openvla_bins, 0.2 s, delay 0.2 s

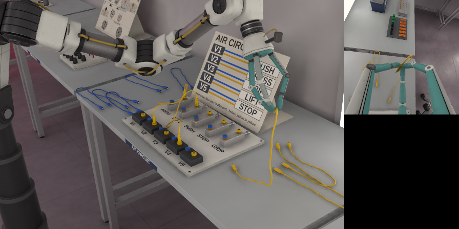R 271 -18 1230, 25 96 -8, -97 25 -8, 5, tips 0 -11 199, 5 6 197, -4 6 197. Base. Camera 902, -7 -88 -48

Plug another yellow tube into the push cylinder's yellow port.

121 109 132 105 117 114 23 128 128 128 127 128 128 128 127 128 128 128 128
